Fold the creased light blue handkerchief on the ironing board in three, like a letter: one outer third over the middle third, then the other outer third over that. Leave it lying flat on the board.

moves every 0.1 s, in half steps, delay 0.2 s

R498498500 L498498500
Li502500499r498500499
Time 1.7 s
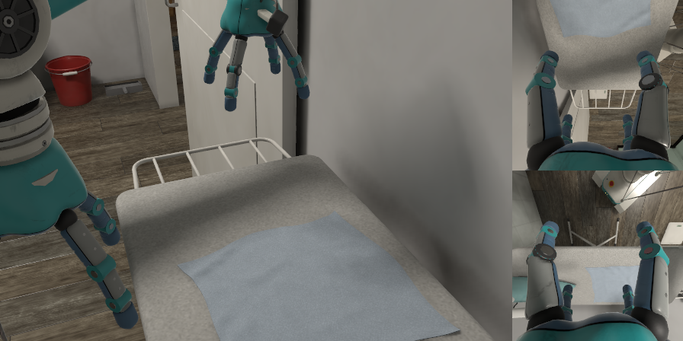C531 R460571326500600500541500591126t500427623i572500623m500572623r428500623e416527268 L500567422501600500459500409126t500573623i573500623m500427623r427500623e453526476

Li508500496r492500496
Li514500492r486500492
Li519500488r484500490
Li516500489r485500491
Li511500492r488500492
Li507500495r492500494
hold
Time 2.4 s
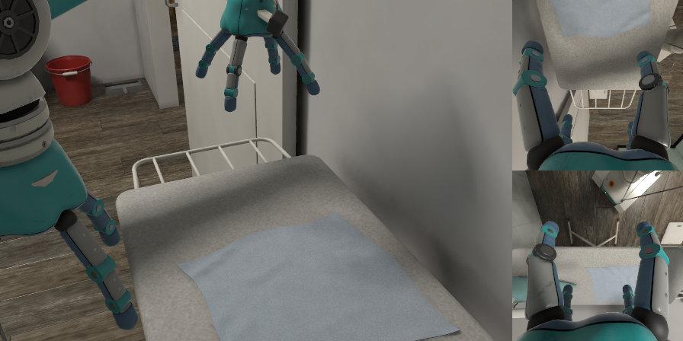C531 R460571326500600500541500591126t500427623i572500623m500572623r428500623e416527268 L500567422501600500458500409126t500573623i593500611m500427623r407500612e453526476

Lt500499500m500501500
L514512494500498500500t500491500m500509500
L540536480500496500500t500488500m500512500
L556554472500494500500t500489500m500511500
L556558472500494500500t500491500m500511500
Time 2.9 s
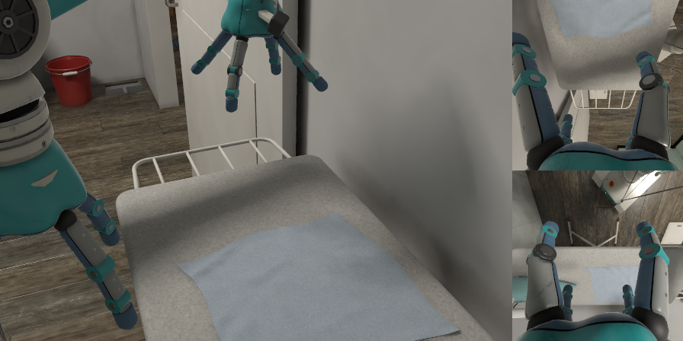C531 R460571326501600500541500591126t500427623i572500623m500572623r428500623e416527268 L502569421501600500459500409122t500568624i597500608m500432624r405500610e456528474

L550554474500494500500t500493500m500511500
L544554478500494500500m500511500
L540554480500494498500t500495500m500511500
L538552480500494498500t500494500m500511500
L534550482t500493500m500511500
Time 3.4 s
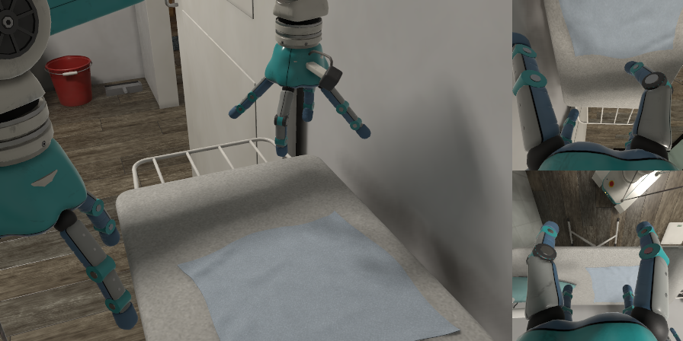C531 R460571326501600500541500591126t500427623i572500623m500572623r428500623e416527268 L516585414500600500465500407093t500555624i597500608m500449623r405500610e466536464

L530550484500496500500t500492500m500512500
L526550486500496500500t500492500m500512500
L522546488500496498500t500492500m500512500
L514534492500496498500t500491500m500513500
R498496502 L508516498t500488500m500506500
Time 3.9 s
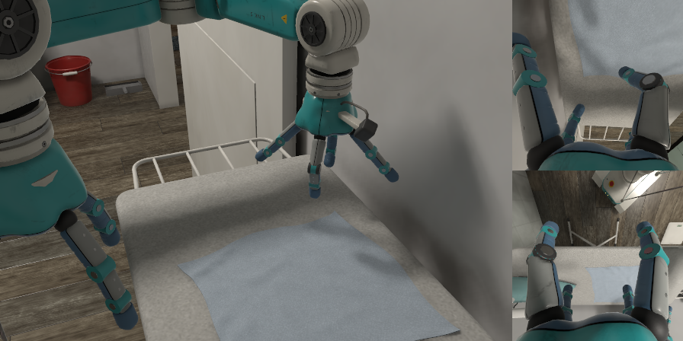C531 R460571325501600500541500591126t500427623i572500623m500572623r428500623e416527268 L525599409500600500468500405066t500544624i597500608m500465624r405500610e471543456

Lt500487500m500506500
Lt500487499
Lt500496498i499500501m500509497r499500499
Lt500490496i497500503m500519492r501500501
Lt500497499i499500500m500505498r499500499
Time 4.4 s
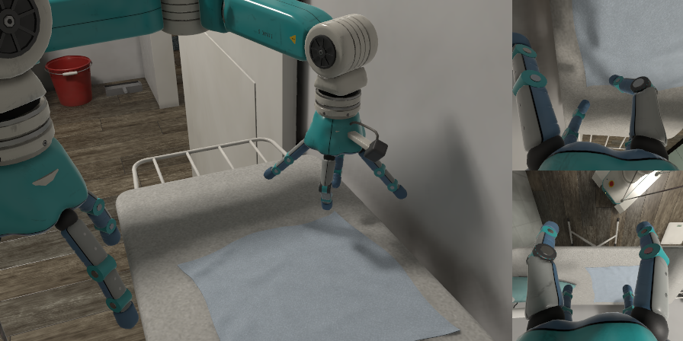C531 R460571326500600500541500591126t500427623i572500623m500572623r428500623e416527269 L527603408500600500470500405039t500527623i597500608m500475624r405500610e472545455

Lt500492498i498500502m500508497r501500500
Lt500502502i502500498m500490504r498500498
L496494500t500502502r497500497
Li501500499r497500497
Li501500499r497500497
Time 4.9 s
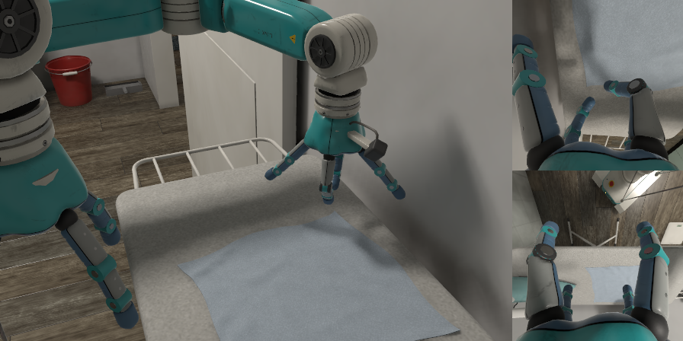C531 R460571326500600500541500591126t500427623i572500623m500572623r428500623e416527269 L527603408500600500470500405025t500522622i596500609m500483621r408500612e472545456

L498496502i502500498r497500497
hold
L498502502m500499500r497500497
L502524508500496500500
L508546514500492500500
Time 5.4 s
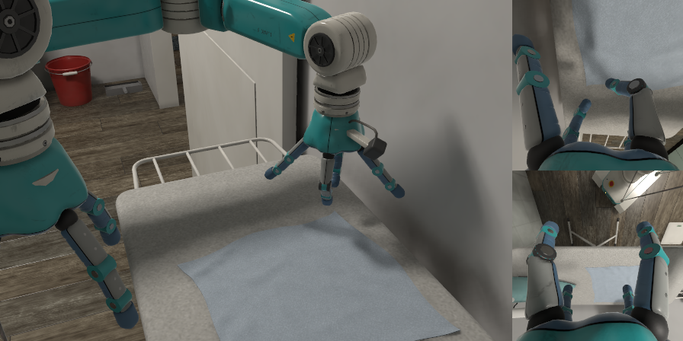C531 R460571326500600500541500591126t500427623i572500623m500572623r428500623e416527269 L527603409500600500470500405034t500524623i595500610m500477623r408500612e472544456

L508552514498490500500
L504544508500492500500
L500534502
L498526500
L498514502
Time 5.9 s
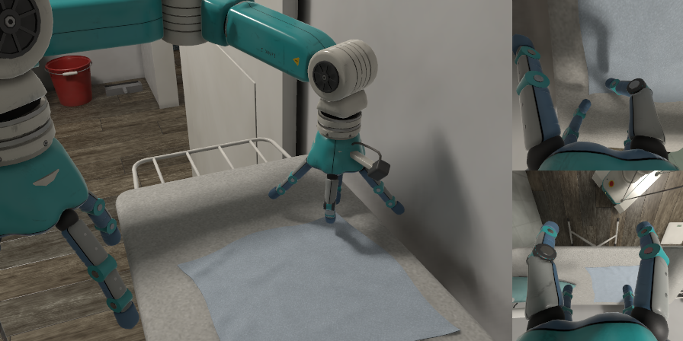C531 R460571326500600500541500591126t500427623i572500623m500572623r428500623e416527269 L528614411500600500476500403035t500524623i595500610m500476623r409500613e472550455

hold
L498506502500500500500
hold
Lt500497501i501500499m500503501r495500496
L498504502t500496500m500504500
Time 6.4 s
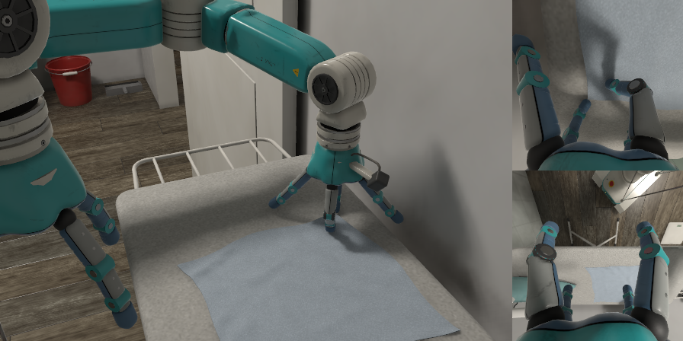C531 R460571326501600500541500591126t500427623i572500623m500572623r428500623e416527269 L528616411501600500476500403035t500524623i595500610m500476623r409500613e472551455

hold
Lm500505500
Lt500499500i502500498m500505500
hold
Lm500505500
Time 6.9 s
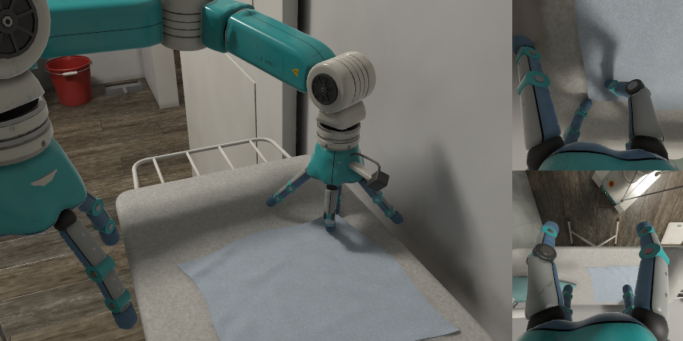C531 R460571326501600500541500591126t500427623i572500623m500572623r428500623e416527269 L528616410500600499476499403029t500522623i594500610m500480623r404500609e472551455

Lm500505500
Lm500505500
Lm500505500
Lm500505500
Lm500505500
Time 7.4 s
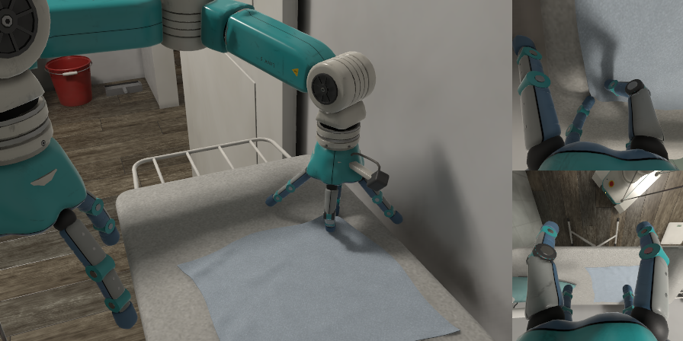C531 R460571326501600500541500591126t500427623i572500623m500572623r428500623e416527269 L528616410500600499476499403023t500522623i594500611m500486623r404500609e472551455

Lm500505500
Lm500505500
Lm500505500
Lm500505500
Lm500506502
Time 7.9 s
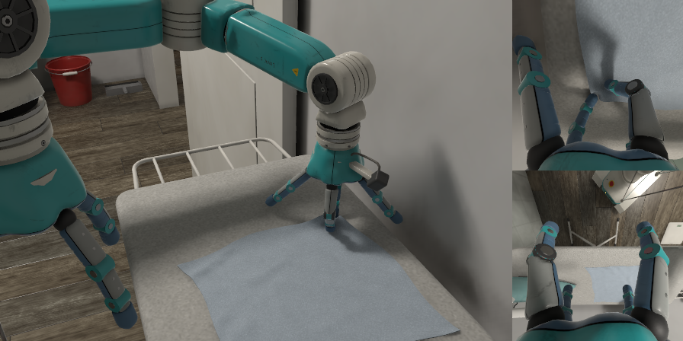C531 R460571326501600500541500591126t500427623i572500623m500572623r428500623e416527269 L528616410500600499476499403016t500522623i594500611m500493623r404500609e472551455

Lm500506502
Lt500498500m500506501
Lt500494498i502500499m500506495r501500500
Lt500489496i499500501m500513491r503500503
Lt500487494i496500503m500516488r506500505
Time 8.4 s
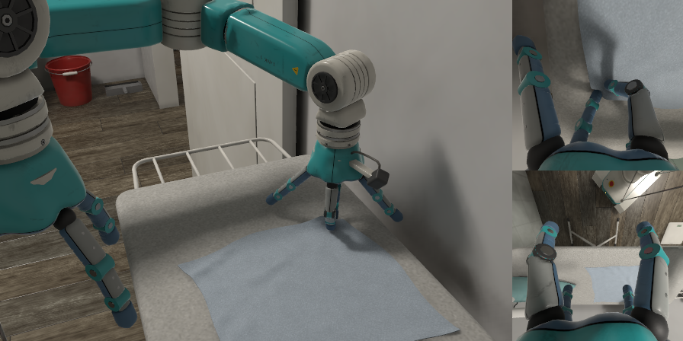C531 R460570326501600500541500591126t500427623i572500623m500572623r428500623e416527269 L528616411501600500476500403007t500521623i594500611m500501625r404500609e472550455

Li495500504m500514491r506500505
Li495500504r506500505
Lt500491496i495500504m500513492r505500504
Li494500504r504500503
L498504504
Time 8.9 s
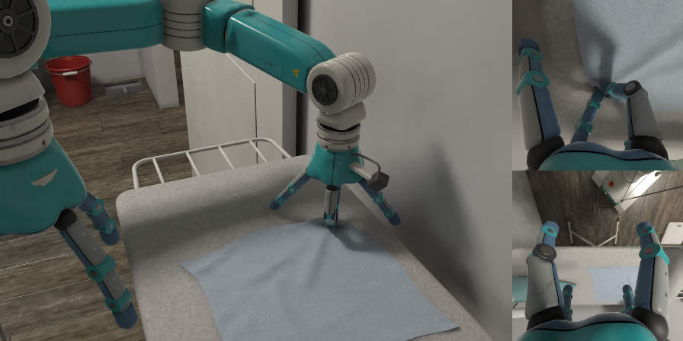C531 R460571326501600500541500591126t500427623i572500623m500572623r428500623e416527269 L528616411501600500476500403000t500518622i589500614m500505622r412500616e472551455

Lr502500501
Li496500502
Li495500503
Lr502500501
Li496500502r504500502
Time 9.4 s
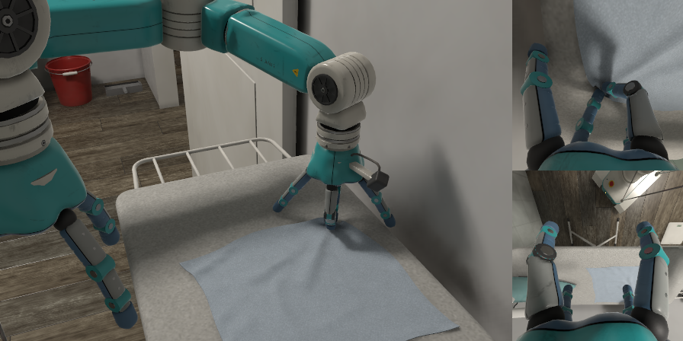C531 R460571326501600500541500591126t500427623i572500623m500572623r428500623e416527269 L528616411501600499476500403000t500518622i583500618m500505622r416500618e472551455

hold
Lr504500502
Li498500501r504500502
Lt500488494m500516488
L498492502t500483491m500523481r503500501
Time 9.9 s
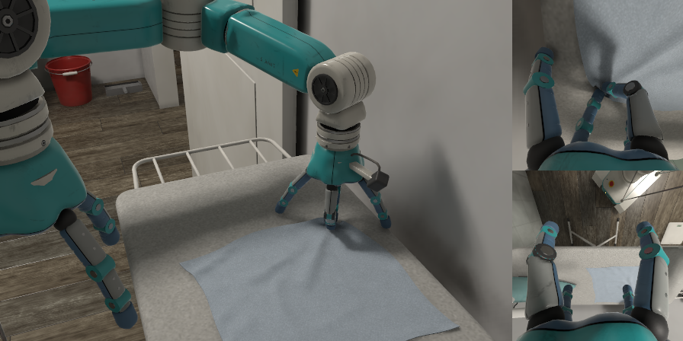C531 R460571326501600500541500591126t500427623i572500623m500572623r428500623e416527269 L528616411501600499476500403000t500518622i578500621m500505622r420500620e472551455

L496478500504500500500t500482490m500524480r503500501
L496462488512504498500i499500500
L492454476522510494500
L490458462528514490500e516474462
L488468450528518488500e518480454
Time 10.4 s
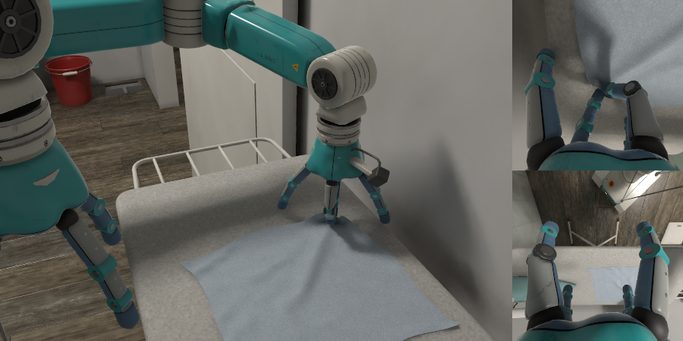C531 R460571326500600500541500591126t500427623i572500623m500572623r428500623e416527269 L527610408502600508473508404000t500517622i576500622m500505622r424500622e473548453

L486478438526524490500m500524479e520484442
L484484430524526490500e520494436
L484486438522528490500
L482494454518530492500
L480494468508534496500i499500500
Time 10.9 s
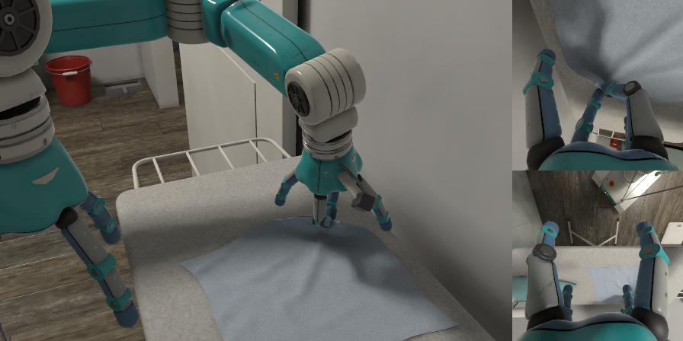C531 R460571326500600500541500591126t500427623i572500623m500572623r428500623e416528269 L524605393516594529456533417000t500517622i576500622m500505622r424500622e478544438

L476498478502536498500
L474498486500538500500
L472498492500538500500
L472498496500536500500
L472498500500536500500
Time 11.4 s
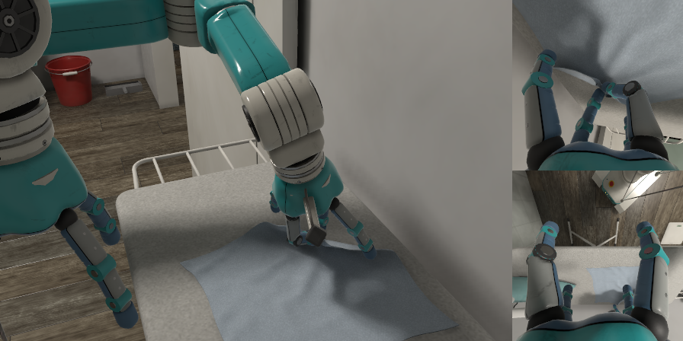C531 R460571326500600500541500591126t500427623i572500623m500572623r428500623e416528269 L519604387528593526432538438000t500517622i575500622m500505622r424500622e478543439

L472498506500538500500
L474498512498538500500
L474500518498538502500
L472502522500536502500
L470504526500536500500
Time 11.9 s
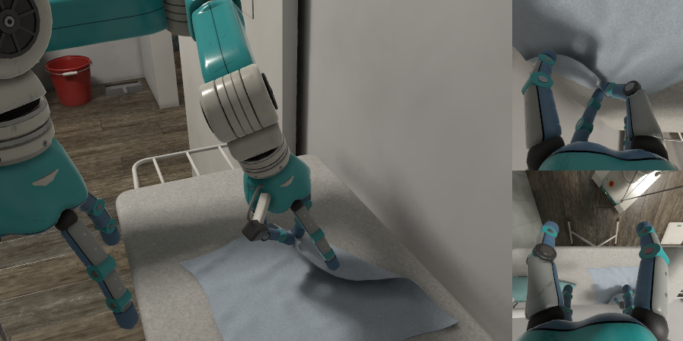C531 R460571326500600500541500591126t500427623i572500623m500572623r428500623e416528269 L513605388535593515416538462000t500517622i575500622m500505622r424500622e474541449

L472506526500538500500
L476510524500538500500
L478512520500536500500
L482518516500536500500
L486522514500536500500
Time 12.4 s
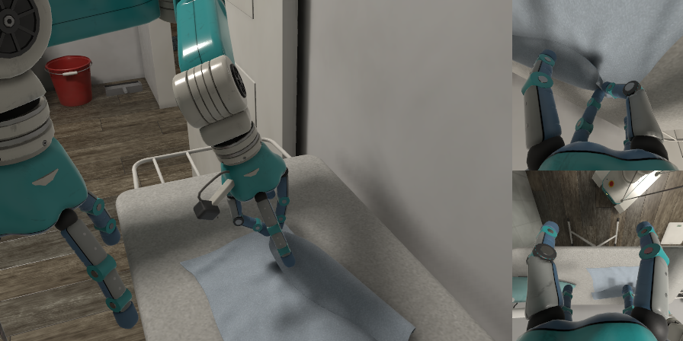C531 R460571326500600500541500591126t500427623i572500623m500572623r428500623e416528269 L506608394538593502407538496000t500517622i575500622m500505622r424500622e468540461

L490514510498522502500
L496502504
L500498500500500500500
L500498500
hold
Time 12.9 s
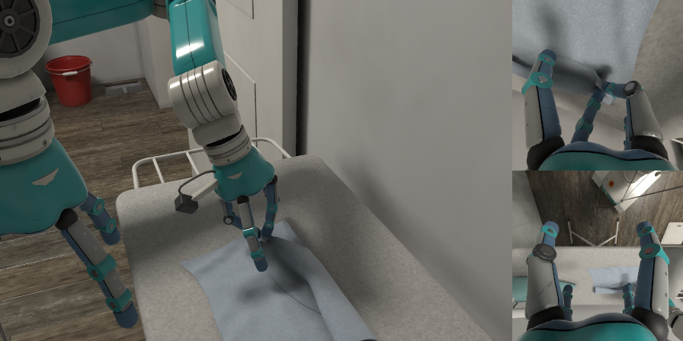C531 R460571326500600500541500591126t500427623i572500623m500572623r428500623e416528269 L504611396537593495408537512000t500517622i575500622m500505622r424500622e466540465

L498496502
hold
hold
L510480498500478506500
L524462492500454510500e522486462
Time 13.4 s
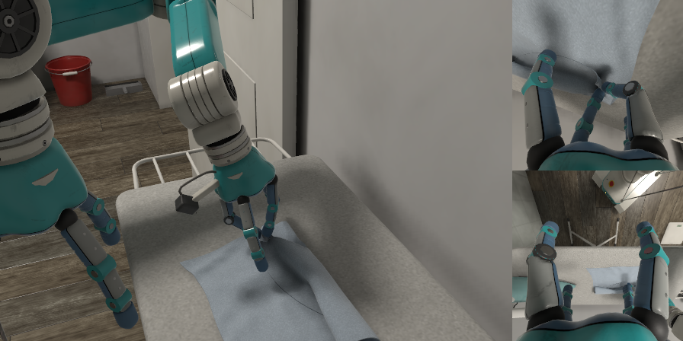C531 R460571326500600500541500591126t500427623i572500623m500572623r428500623e416528269 L504611396537593495408537511000t500517622i575500622m500505622r424500622e466540465

L542458478500436514500
L554464466498428514500
L558476468496426512500
L556486476494426512500
L556490494492430512500
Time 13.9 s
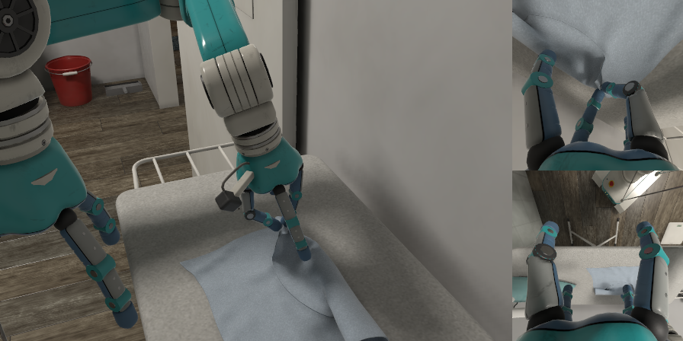C531 R460571326500600500541500591126t500427623i572500623m500572623r428500623e416527269 L515603390524597511413526458000t500517622i575500622m500505622r424500622e474539450

L558490510492434510500
L556498526488438508500
L548508538486444508500
L530516556486452508500
L510518566486460506500
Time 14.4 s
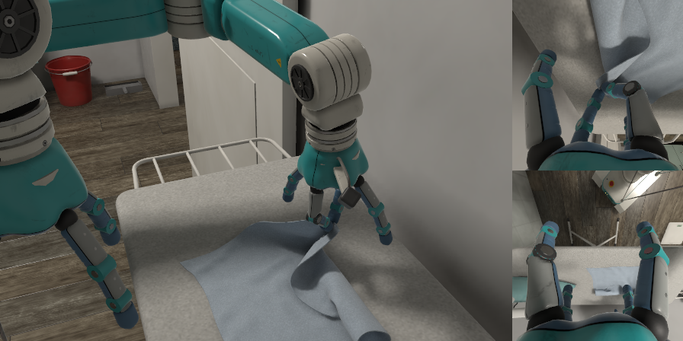C531 R460571326501600500541500591126t500427623i572500623m500572623r428500623e416527269 L529603393507599511447513416000t500517622i575500622m500505622r424500622e477543441

L490526570486468504500
L480532564488476502500
L484522540494488502500
L494506514498496500500
hold
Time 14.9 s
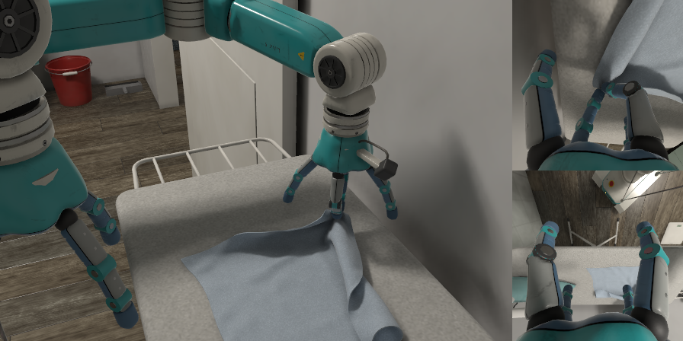C531 R460571326501600500541500591126t500427623i572500623m500572623r428500623e416527269 L528610409500600500475500403000t500517622i575500622m500505622r424500622e473546454

L498496500500500500500
hold
hold
hold
hold
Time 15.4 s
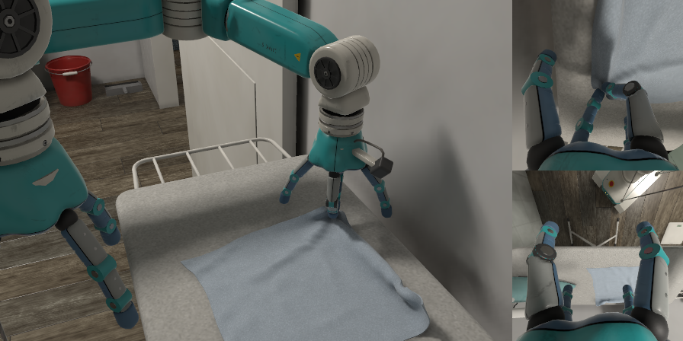C531 R460571326500600500541500591126t500427623i572500623m500572623r428500623e416527269 L528610410500600500475500403000t500517622i575500622m500505622r424500622e472546454

hold
L490488480508502498500
L484480460516506496500
L492476442520510494500
L502472436520516492500
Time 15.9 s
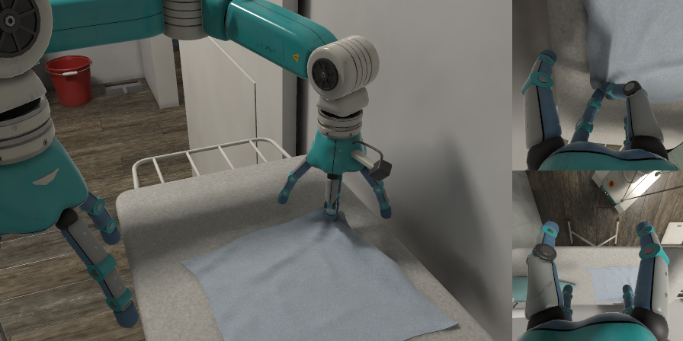C531 R460571326500600500541500591126t500427623i572500623m500572623r428500623e416527269 L527608404502600508473508404000t500517622i575500622m500505622r424500622e474545451

L502456444520526492500
L494440458518536492500
L474450466516544490500
L456476470516552490500
L446500484514562490500
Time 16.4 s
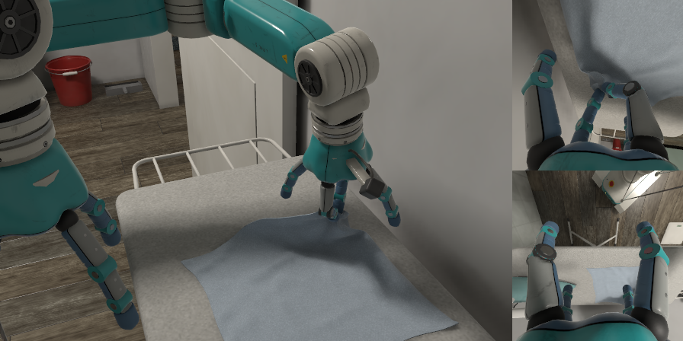C531 R460571326500600500541500591126t500427623i572500623m500572623r428500623e416527269 L524597391515596521446526420000t500517622i575500622m500505622r424500622e477540440

L440516502510568490500
L426534528506570492500e472492576
L418546546504572494500
L442548532502572496500
L476540510500570500500
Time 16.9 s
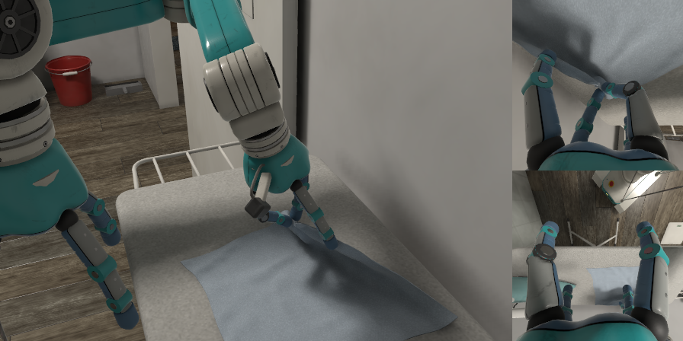C531 R460571326500600500541500591126t500427623i572500623m500572623r428500623e416527269 L507605396535593512412537470000t500517622i575500622m500505622r424500622e472538455

L496528498500564500500
L500514498498556500500
L498504498498534500500
hold
hold
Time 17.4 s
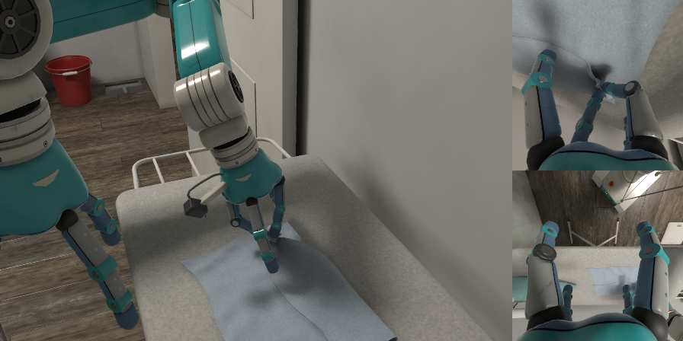C531 R460571326500600500541500591126t500427623i572500623m500572623r428500623e416527269 L506611395538593495408538511000t500517622i575500622m500505622r424500622e467539464

hold
hold
hold
L500498502504500514500i501500500m500524480
L502498500506502530500t500489494i506500498m500512490r495500498
L502496498504502536500t500502499i515500492m500486500r488500494
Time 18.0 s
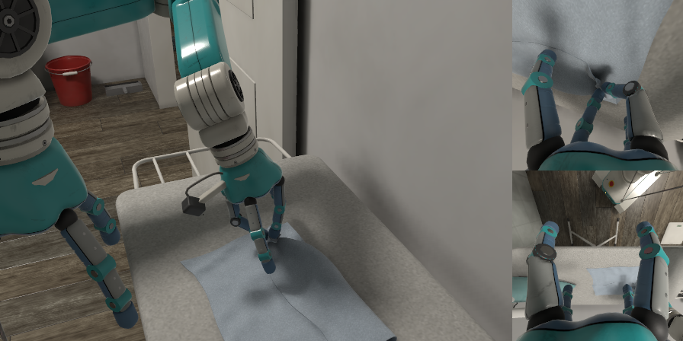C531 R460571326501600500541500591126t500427623i572500623m500572623r428500623e416527269 L506611395537593495408537512000t500517622i575500622m500505622r424500622e467539463

L502496500504500534500t500511501i515500491m500469501r484500491
L500498500504500534500t500514502i516500489m500468501
L502500500504502534500m500472501r492500494
L502502498504502534500t500505501m500485501r494500495
L498504500504502532500m500494500r495500496e518508464
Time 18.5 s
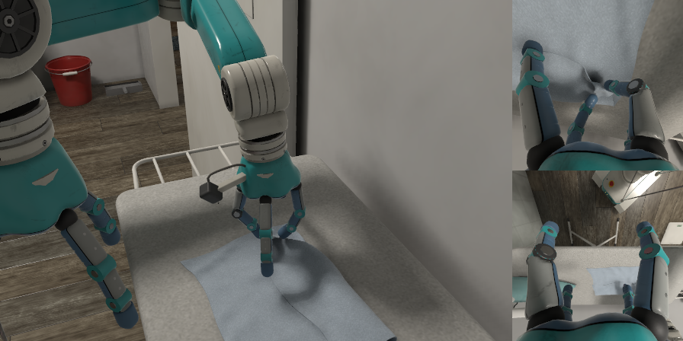C531 R460571326501600500541500591126t500427623i572500623m500572623r428500623e416527269 L506611395505600499401505513033t500527623i592500612m500480623r409500613e471540456

L482502504504500520500
L464500506502500508500
L448502510
L444502510
L442500510
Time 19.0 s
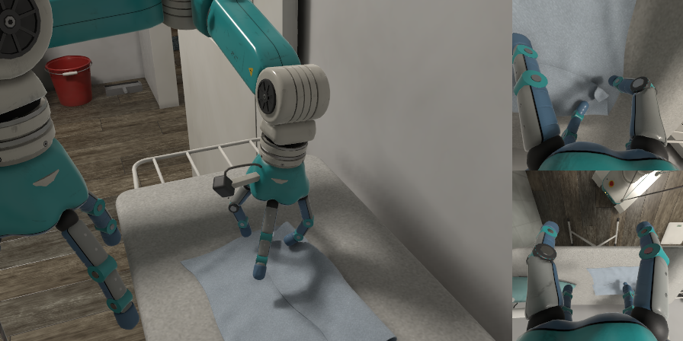C531 R460571326500600500541500591126t500427623i572500623m500572623r428500623e416527269 L501613395486599502402486514045t500530623i596500609m500471623r404500609e472541455

L444496508t500495500m500504500
L452476508
L464460504500502498500t500495500m500504500
L474464488498508492500t500497499m500504499
L478478468496516486500t500492497i498500502m500511496r501500501
